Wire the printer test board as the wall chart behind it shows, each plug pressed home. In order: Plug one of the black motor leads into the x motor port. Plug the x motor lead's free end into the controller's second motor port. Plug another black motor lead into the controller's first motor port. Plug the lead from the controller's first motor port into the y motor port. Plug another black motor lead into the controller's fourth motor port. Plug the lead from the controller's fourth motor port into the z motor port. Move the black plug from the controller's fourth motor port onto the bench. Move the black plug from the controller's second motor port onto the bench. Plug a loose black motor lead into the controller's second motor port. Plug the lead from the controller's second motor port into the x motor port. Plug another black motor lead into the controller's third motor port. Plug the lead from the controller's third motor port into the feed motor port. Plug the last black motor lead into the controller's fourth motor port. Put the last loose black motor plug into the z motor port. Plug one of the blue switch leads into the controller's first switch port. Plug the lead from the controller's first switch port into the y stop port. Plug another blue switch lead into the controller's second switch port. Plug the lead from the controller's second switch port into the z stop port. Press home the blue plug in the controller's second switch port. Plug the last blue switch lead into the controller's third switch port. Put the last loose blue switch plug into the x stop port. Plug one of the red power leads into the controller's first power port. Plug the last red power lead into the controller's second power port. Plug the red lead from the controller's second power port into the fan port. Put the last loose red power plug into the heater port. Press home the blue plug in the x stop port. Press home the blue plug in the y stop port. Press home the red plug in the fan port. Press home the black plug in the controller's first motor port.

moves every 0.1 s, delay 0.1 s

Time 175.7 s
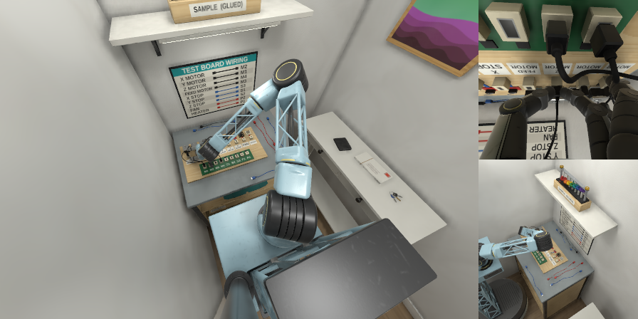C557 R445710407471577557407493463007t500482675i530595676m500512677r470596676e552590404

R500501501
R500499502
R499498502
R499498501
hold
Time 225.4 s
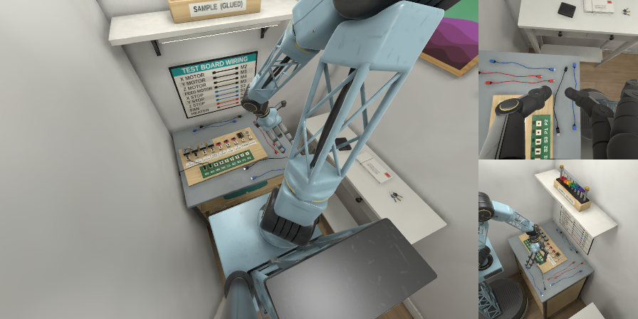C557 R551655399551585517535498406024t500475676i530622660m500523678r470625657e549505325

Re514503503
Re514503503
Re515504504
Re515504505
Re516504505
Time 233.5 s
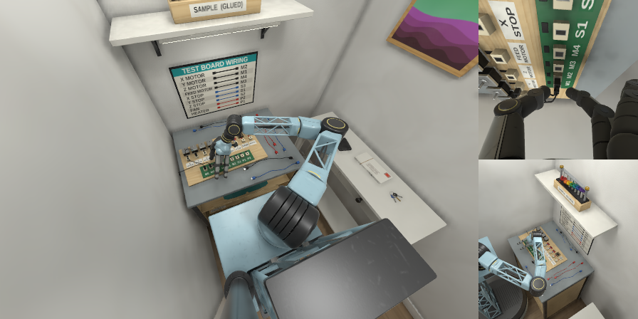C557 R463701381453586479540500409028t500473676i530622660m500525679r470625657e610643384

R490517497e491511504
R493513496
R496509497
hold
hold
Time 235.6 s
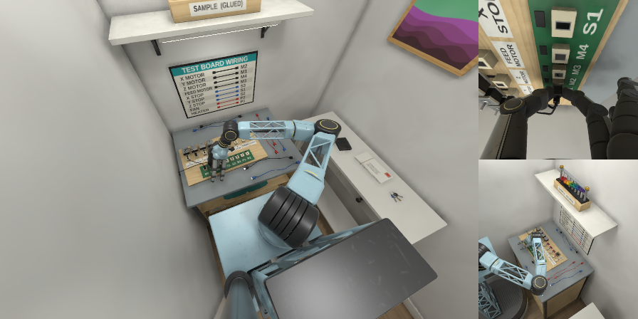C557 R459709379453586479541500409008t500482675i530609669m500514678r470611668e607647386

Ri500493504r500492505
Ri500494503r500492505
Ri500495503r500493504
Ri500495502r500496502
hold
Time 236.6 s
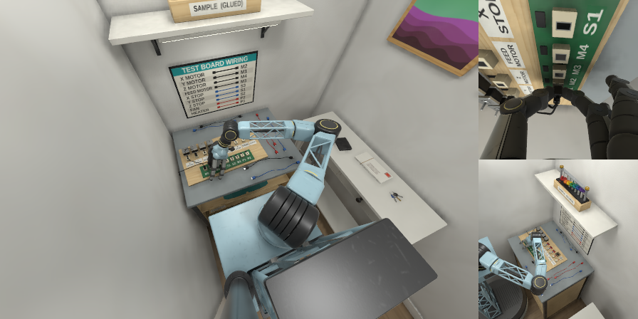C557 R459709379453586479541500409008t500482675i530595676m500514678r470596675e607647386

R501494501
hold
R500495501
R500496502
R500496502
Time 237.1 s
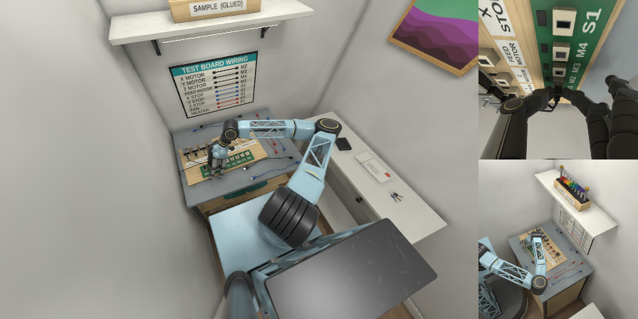C557 R459707379453586479541500409008t500483675i530595676m500514678r470595676e607646386

hold
R500498501501501500500
hold
hold
R500496501t500521490m500466481e500501499
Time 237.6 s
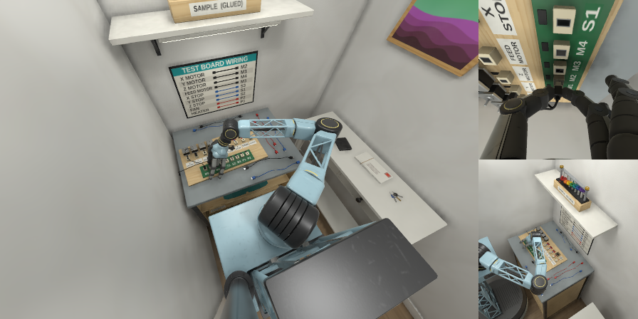C557 R459706379453586480540500408008t500483675i530595676m500514678r470595676e607645387

R500491501t500518492i500499500m500469484
R500485500501500498500t500517493m500472486
R500482501502500496500t500515494m500474488
R500480507503500493500m500475488e485471514
R501481512503500490500t500514494m500476489
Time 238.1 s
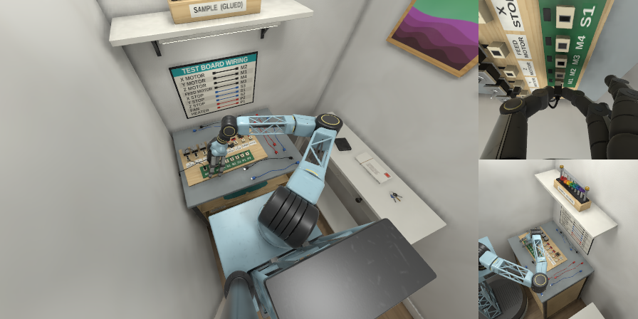C557 R459701380456588481540500408009t500482675i530594676m500514678r470595676e605641388

R501482516503501489500m500477489
R502484516504501489500t500513495m500478490e477465514
R503486515504501489500
R504488513504500489500
R505489511504500489500
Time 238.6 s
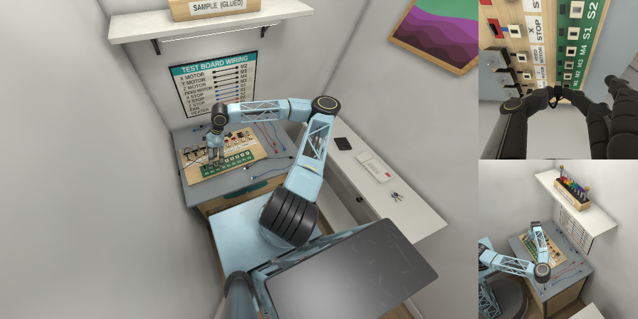C557 R460691388474596488538499408009t500482675i530594676m500514678r470595676e595622395

R505490509504500489500t500513495m500479490e479472508
R504491509504500489500
R503492509505500489500
R504493507505500489500
R505493506505501489500e477477505
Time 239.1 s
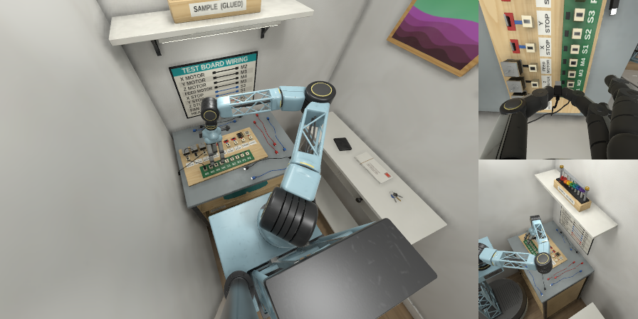C557 R463687393494600496538499408009t500482676i530594676m500514678r470595676e582605400

R506494507504501489500
R505495507504500489500
R506497507504500489500
R507498507505500489500
R509498507505500489500e480485502
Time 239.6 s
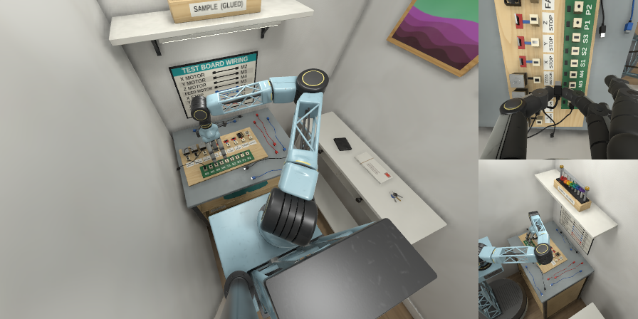C557 R467685397513599504537498407009t500482676i530594676m500514678r470595676e571595401

R510498507505500489500
R511500507504500489500
R512501507504500489500
R511502506504500490500
R510501506503500491500e487494501
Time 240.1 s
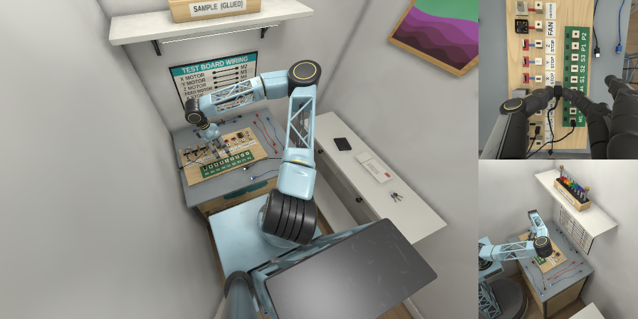C557 R472685401530595510537498407009t500482676i530594676m500514678r470595676e564589402

R508501504502500494500
R506501502502500496500
R504500501
hold
hold
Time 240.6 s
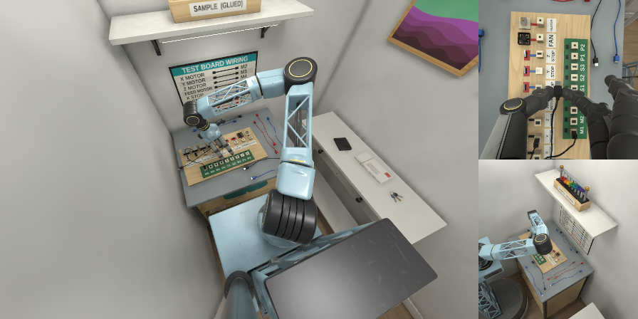C557 R476685402537592513537498407009t500482676i530594676m500514678r470595676e560587402

hold
hold
hold
hold
hold
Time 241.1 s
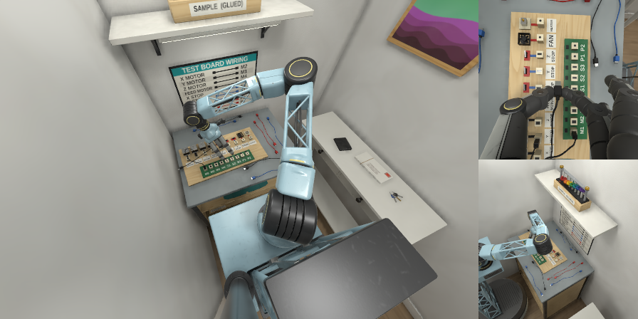C557 R476685402537592513537498407009t500482676i530594676m500514678r470595676e560587402

hold
hold
R500495500500500499500
R499490500500500498500
R498484499501500497500e494491498
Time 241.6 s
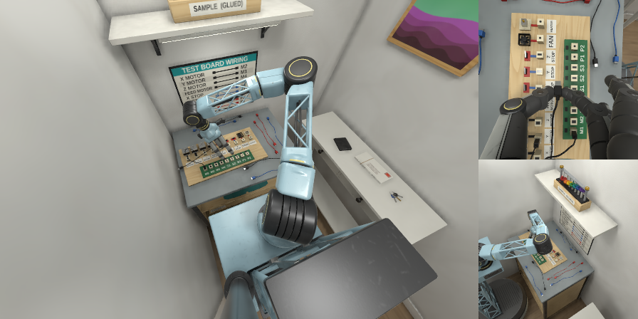C557 R476684402538591513537498407009t500482676i530594676m500514678r470595676e559586402

R498481499502500497500
R499482500502500496500e491482496
R500483501501500496500e488476494
R500487501501500495500e486476493
R502491502502500495500e485477493
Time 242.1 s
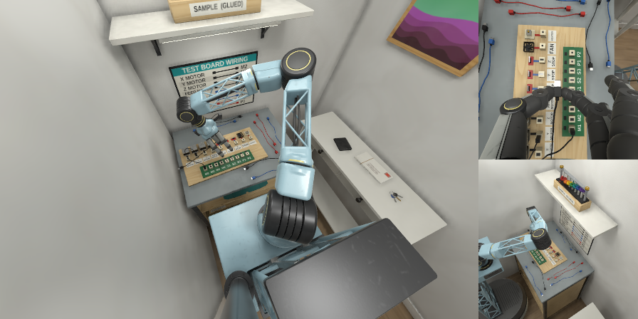C557 R475676402544589516537498407008t500482675i530594676m500513678r470595676e555579400

R505494503502500494500e486479493
R509496505503501494500e489480493
R508499505502500496500e490484493
R504500503501500497500e492486494
R502500501m500480492
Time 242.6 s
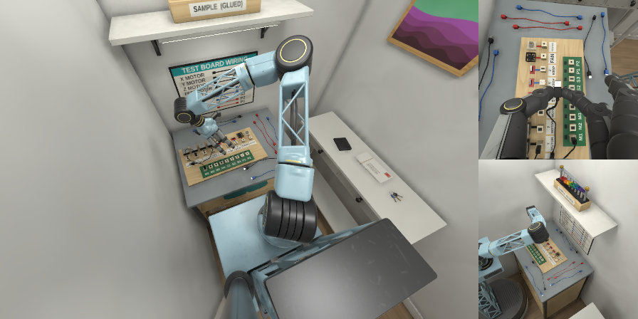C557 R478674404552584519537498407008t500482675i530594676m500513678r470595676e547567396

R501500500
hold
hold
hold
hold
hold
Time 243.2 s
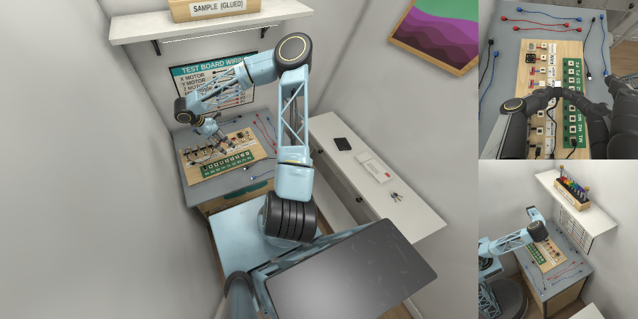C557 R478673404552583519537498407008t500482675i530594676m500514678r470595676e547567395

R500501500
hold
hold
hold
hold
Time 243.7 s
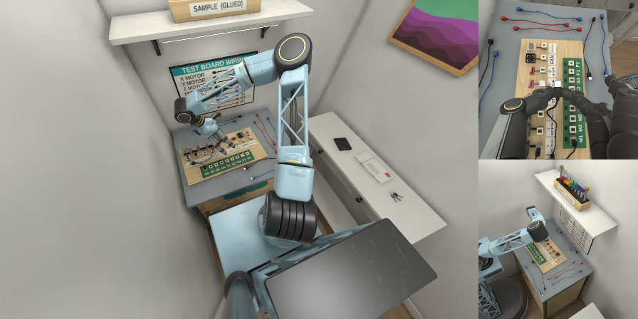C557 R478674404552583519537498407008t500482675i530594676m500514678r470595676e547567395

R503502502
R508505504500501501500
R515508507
R521510509501502502500
R523511510501502502500
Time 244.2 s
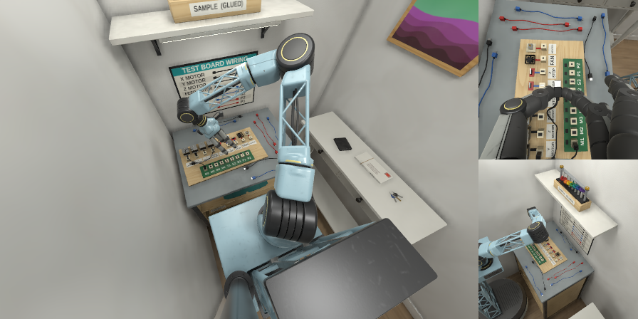C557 R482676406551584518536498407008t500482675i530594676m500514678r470595676e552567395

R523510510501502503500e525504498
R523509509
R523508509501502502500
R523506508e521501496
R523505509
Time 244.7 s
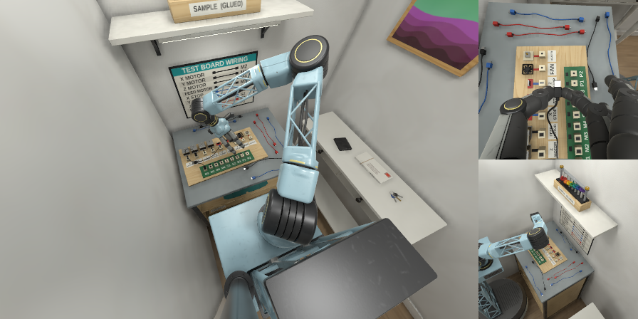C557 R494681411549585518532501405008t500482675i530594676m500514678r470595676e564568393

R524504510500500499500
R525503511501500498500e516499495
R524503511
R524504511501500498500
R524502511e515499495
